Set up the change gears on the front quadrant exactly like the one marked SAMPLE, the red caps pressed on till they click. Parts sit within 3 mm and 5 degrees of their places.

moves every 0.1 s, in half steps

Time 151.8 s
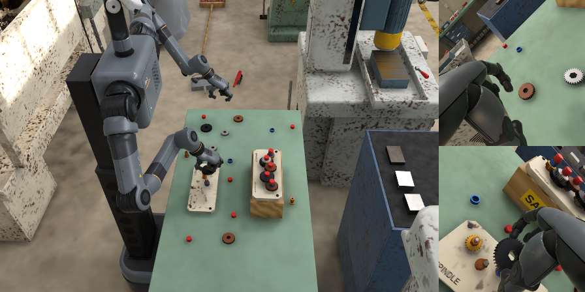C544 R472820539484599499598516508031t515513614i527577613m506545564r487542557e417760455 L484813652500600500403500524030t517486608i527422609m506456575r487460566e401706684

hold
R500500500
hold
R497500501502500501500 L499500497
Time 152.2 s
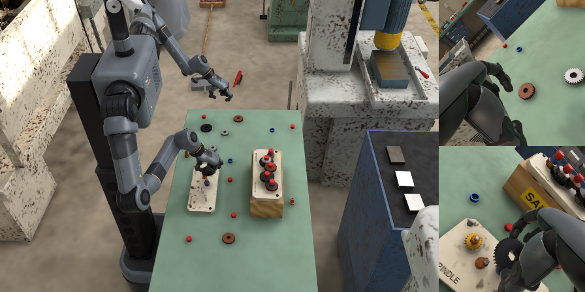C544 R471820539484599498598516508031t515513614i527577613m506545564r487542557e416760455 L484813652500600500403500524030t517486608i527422609m506456575r487460566e401706684

R488508512507502503500 L496500483500502500500
R478518521511506505500t506524493 L494500463500504500500
R473526523513506505500 L490498437500506500500
R476532520512506503500 L487498414500506500500e521512502
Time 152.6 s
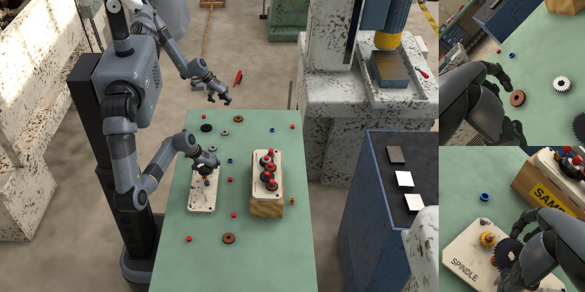C544 R467825543481598507598519506031t516513614i527577613m506545564r487542557e413761457 L483813642500600500404500527030t517486608i527422609m506456575r487460566e402707684

R486534512 L482498403500508500500e523522501
R495530502 L483498402500508500500e522534499
R501516498 L483500402500508500500e517546496
R500504500502500501500 L484500400500508500500e514558493
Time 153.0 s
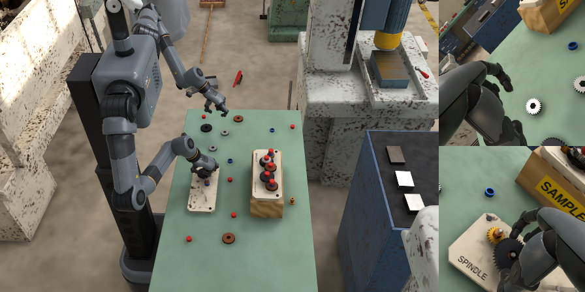C544 R466830544481598509598519505031t516513614i527577613m506545564r487542557e411762458 L479813620501600501405500532030t517486608i527422609m506456575r487460566e406714684

L482502399500508500500e509570489
L481504401498508499500e509578480
L483516406498508499500
L486532416500508500500
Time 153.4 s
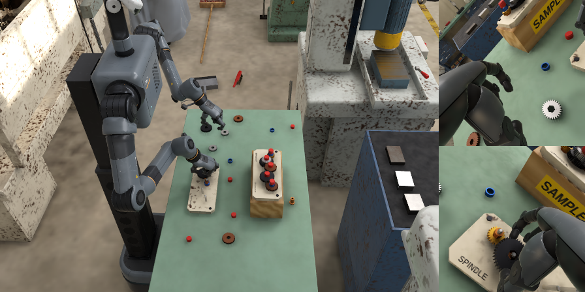C544 R466830544481598509598519505031t516513614i527577613m506545564r487542557e411762458 L476816600501600501407501537030t517486608i527422609m506456575r487460566e408731680

L488546441
L492554468
L495546487
L498530495
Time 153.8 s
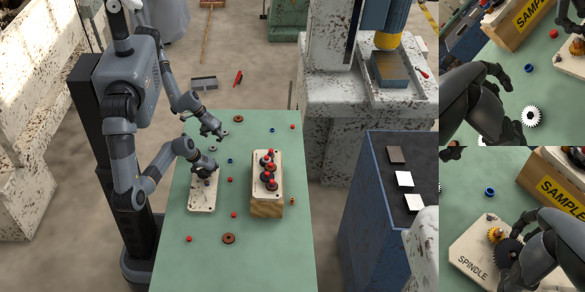C544 R466830544481598509598519505031t516513614i527577613m506545564r487542557e411762458 L474826593501600501408500539030t517486608i527422609m506456575r487460566e407744673

L500516500
hold
hold
hold
R500510500 L498508499499494502500
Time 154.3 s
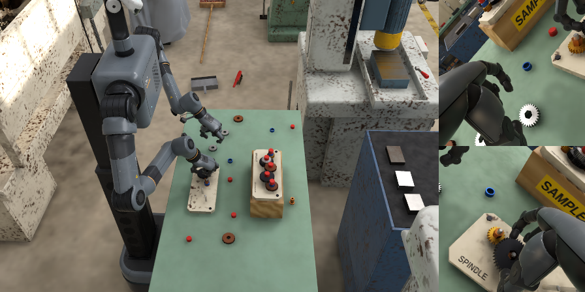C544 R466830544481598509598519505031t516513614i527577613m506545564r487542557e411762458 L474827593501600501408501539030t517486608i527422609m506456575r487460566e406745672

R500520500 L498518499500486500500
R500520500 L500530500500478500500
R500516500 L499540502500472500500
R500510500 L499544502500474500500e478534465
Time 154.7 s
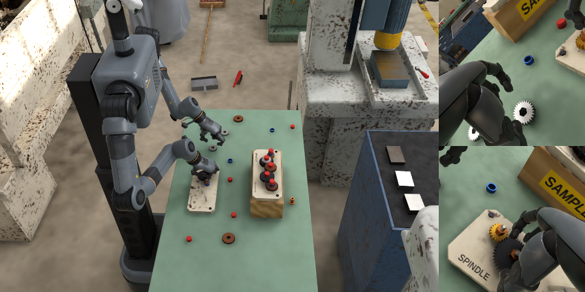C544 R466834544481598509598519505031t516513614i527577613m506545564r487542557e411763459 L474833593500600500403500524030t517486608i527422609m506456575r487460566e402751666

L497544501500480500500
L500538500
L500530500
L500516500
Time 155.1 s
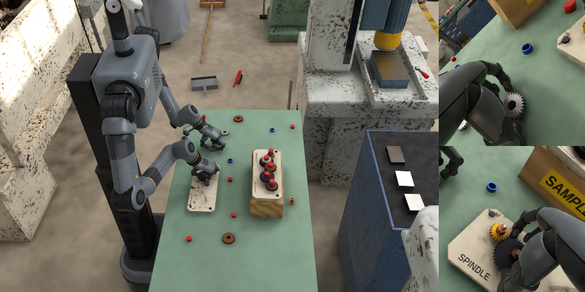C544 R466834544481598509598519505031t516513614i527577613m506545564r487542557e411763459 L474842593500600500401500516030t517486608i527422609m506456575r487460566e400756661

hold
L500502500500498500500
hold
hold
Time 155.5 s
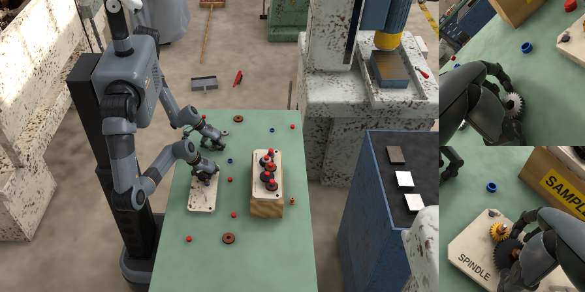C544 R466834544481598509598519505031t516513614i527577613m506545564r487542557e411763459 L474842593500600500401500515030t517485608i527422609m506456575r487460566e399756661

Rt505519495i499486497 L499504502t501497500i500503501
Rt502506499i500495499 Lt500495500i499505500
R500498500t500500501i500500501
Rt499499502i500501502 L499504502t500496500i500505500
R497496501t500499503i500501504 Lt500497500i499505500
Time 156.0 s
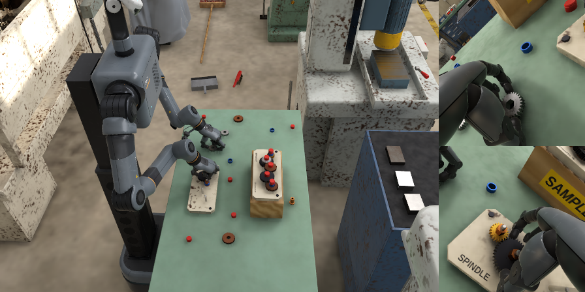C544 R466834544481598510598519505033t516512615i527578614m506545564r487542557e411763459 L474842593500600500401500515024t517482608i526426609m506456575r487460566e399756661

R497492501t500497504i500502504e507496494 Lt500501500i500501500
R498476499t500496505i500503506 Lt501496499i500504499m500500498r500500499
R500458500i500502505 Lt501491498i500508497m500500497r500500497
R500440500i500501504m500500501 L499500502t501487497i499511496
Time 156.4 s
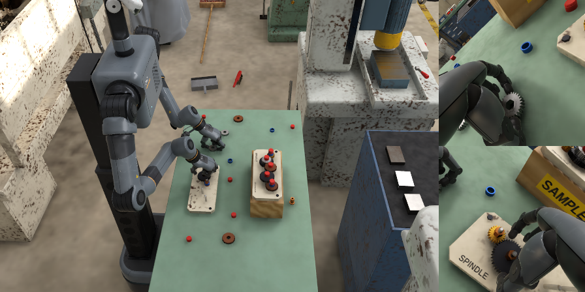C544 R466829544481598510598519505039t516508620i527582621m506545564r487542557e412762457 L474842593500600500401500515022t517481607i526428608m506456573r487460565e399756661

R502424494498500499500t500499500i500502501m500499505r500499505 L499492502m500500497r500500497
R509414480497500497500t501498499i500503499m500500506r500498506 L500476500500502500500t501487497i499513496m500500497r500500497
R519414460498500495500i500503499m500500506r500498507e509466463 L499458497500504500500m500500497
R527432436498500495500i500503499m500500506r500499505e506448446 L498436484500510500500t503488497m500500497r500500497
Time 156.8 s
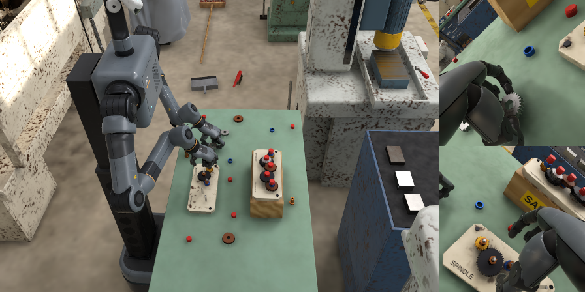C544 R468812540483598508598517505042t516507620i527585621m506544569r487540563e412758452 L474838593500600500401500516020t515479607i526429608m506456570r487460562e399754663

R536454415496500494500m500500505r500500504 L498422469500516500500m500500497r500500497
R539472403496500494500i500501500 L495430439500520500500e530500506
R538480401498500495500m500500502 L491450414500522500500m500500497r500499497e534526482
R538482401498500495500 L491472398502522501500e537546459
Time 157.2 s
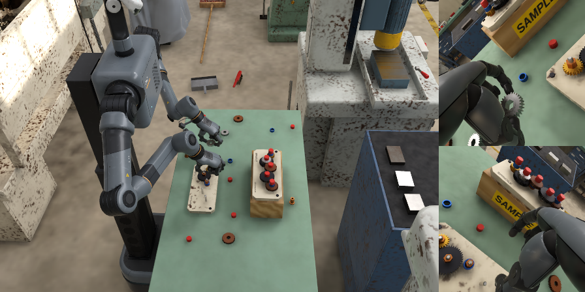C544 R476804520487599506599512505043t516506620i527587621m506544574r487540566e410741439 L473824581501600500405501530021t516479607i526429608m506456567r487459558e404755664

R539482403498500495500 L491484392500522500500e539554445
R540482402496500494500 L490490389500522500500m500499498r500499499e539554438
R541482402496500494500 L490492391500522500500e541548435
R543480403496500494500 L492496405500518500500e537538439
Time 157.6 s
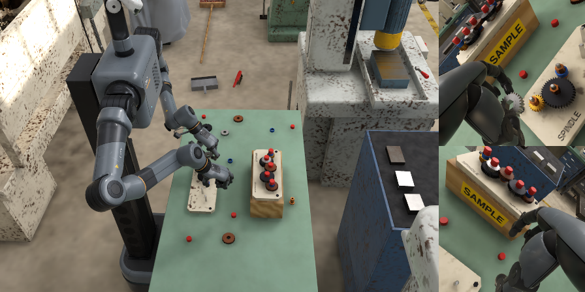C544 R484800499491600504600509505043t517506620i527587621m506544575r487540566e407722431 L471821558501600501411500545021t516479607i526429609m506455564r487458557e413766651

R549480410498500495500 L494502422499516502500
R567482429498502495500 L495510446497512501500
R585484453496502494500 L495514470498508499500
R590492499496500494500 L498510488
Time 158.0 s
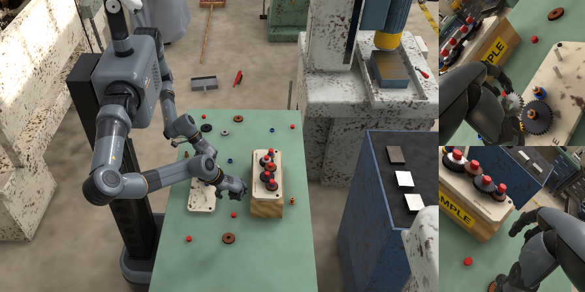C544 R499796483495600503600505504043t517506620i527587621m506544575r487540567e410713429 L470823545501600501415500553021t516479607i526429608m506455564r487458557e418771642

R586498539496500494500 L501504498
R573508553496500494500
R557516546498500495500
R535522530
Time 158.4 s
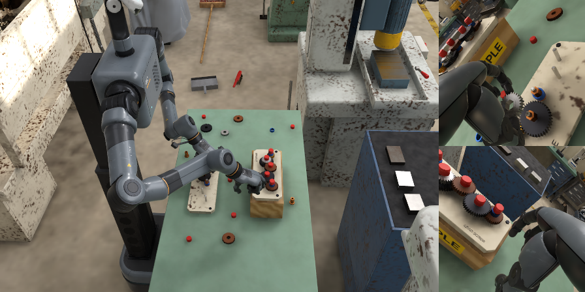C544 R515798492499600501600501504043t517506620i527587621m506544575r487540567e422729434 L470824545501600500415501553021t516479607i526429609m506455564r487458557e418771642

R515522515499500497500
R502514505499500497500
R499506502
hold
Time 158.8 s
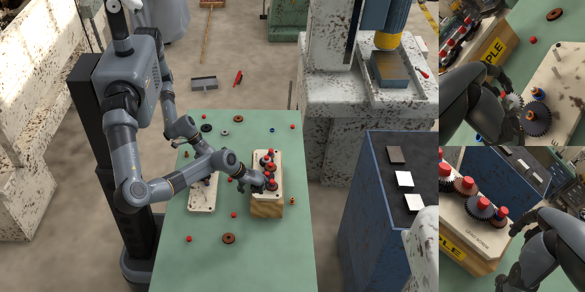C544 R517801494500600500600500504043t517506620i527587621m506544575r487540567e424733436 L470823544501600500415501553021t516479607i526429608m506455564r487458557e418771642

R500500500
hold
hold
L500500500
R501498498
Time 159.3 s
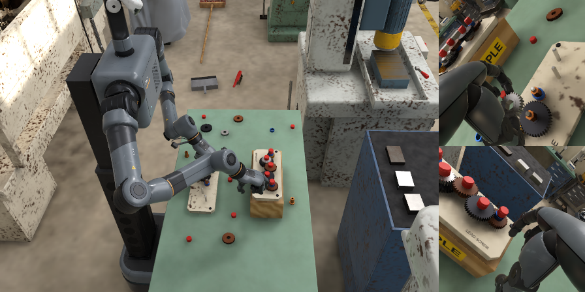C544 R517801493500600500600500504043t517506620i527587621m506544575r487540567e424733436 L470824545501600500415501553021t516479607i526429608m506455564r487458557e418771642

hold
hold
hold
L490510498500496500500
L480520496499494502500
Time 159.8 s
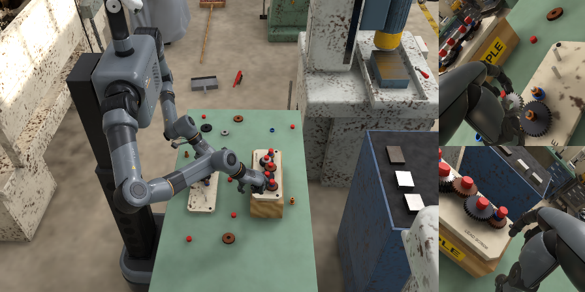C544 R517801493500600500600500504043t517506620i527587621m506544575r487540567e424733436 L469824544501600500415500552021t516479607i526429608m506455564r487458556e417771641

R498500499 L480528496
L488530497500496500500
L494528499
L497522501
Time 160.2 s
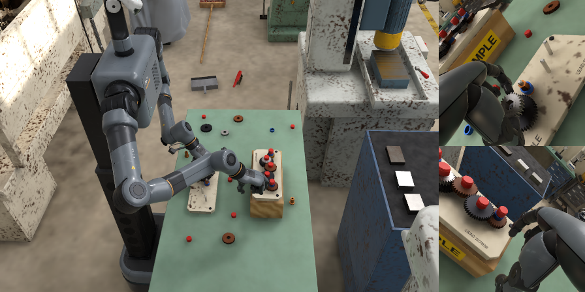C544 R517801493500600500600500504043t517506620i527587621m506544575r487540567e424733436 L466831544500600500413500550021t516479607i526429608m506455564r487458556e414772640

L500512500
hold
L500500500
hold
L500500500
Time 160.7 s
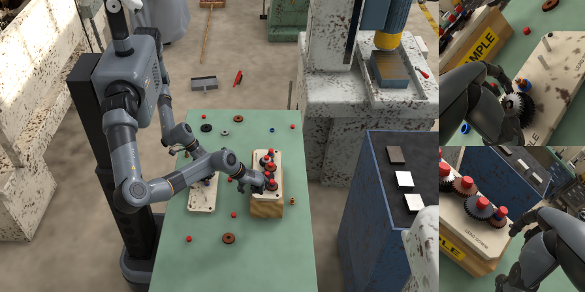C544 R517801493500600500600500504043t517506620i527587621m506544575r487540567e424733436 L466832544500600500413500550021t516479607i526429608m506455564r487458556e414772640

L500506500
L500514500
hold
hold
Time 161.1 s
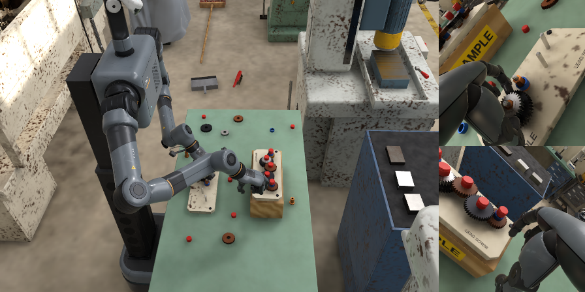C544 R517801493500600500600500504043t517506620i527587621m506544575r487540567e424733436 L466834544500600500413500550021t516479607i526429608m506455564r487458556e414772639

hold
Lt502491498i499510497r500499500
Lt501497499i500503499r500499500
L500498500t500501500i500499500r500501500
Lt500502500i500499500r500501500
L500496500t500502500i500499500
L500490500t500503500i500498500
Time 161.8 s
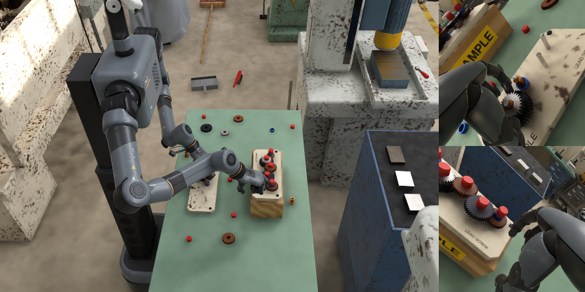C544 R517801493500600500600500504043t517506620i527587621m506544575r487540567e424733436 L466834544500600500413500550024t516481608i526427609m506455564r487458556e414772639

L500474500t500505501i500495500m500500502r500500502e508498508
L503458503t501504500m500501506r500501505
L519444521500498500500t501502500m500502507r500502506
L539438541500496500500m500501507r500502506
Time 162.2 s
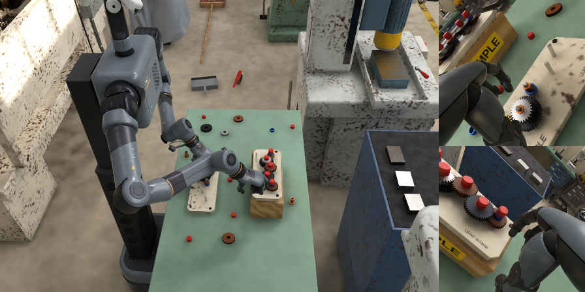C544 R517801493500600500600500504043t517506620i527587621m506544575r487540567e424733436 L468825546500600500413500549030t517485608i527422609m506456569r487459561e415771642

L560456558500494500500m500500505r500500505
L576480571500494500500m500499504r500500504
L582494578500494500500
L583498581500494500500e532468548
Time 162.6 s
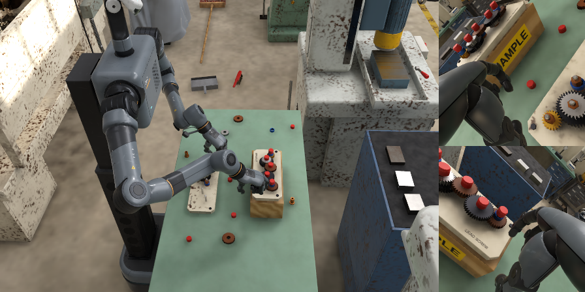C544 R517801493500600500600500504043t517506620i527587621m506544575r487540567e424733436 L483819560500600500411500545030t517485608i527422609m506456574r487460566e419766651

Re503494497 L584498579501494498500e535466545
L584498579501494498500
L582498578500494500500
L583500576500492500500
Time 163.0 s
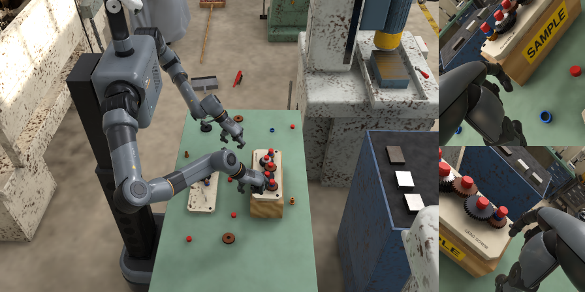C544 R517801493500600500600500504043t517506620i527587621m506544575r487540567e424732436 L501819577500600500409500542030t517485608i527422609m506456574r487460566e426758660

L583500576
L580500577500494500500
L582498578500492500500
L582500578501492498500
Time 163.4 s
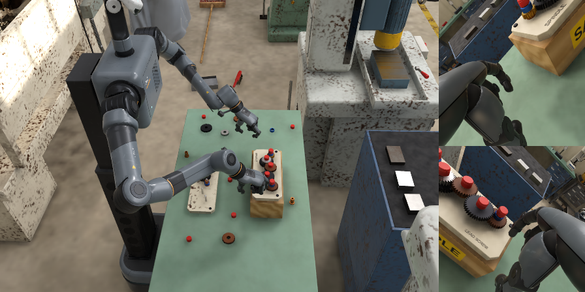C544 R517801493500600500600500504043t517506620i527587621m506544575r487540567e424732436 L518819594500600500407500537030t517485608i527422609m506456574r487460566e433752665

L582500578503494499500
L580500577502494501500e541468511
L582500578500494500500e543470507
L579506575501494498500e539478499
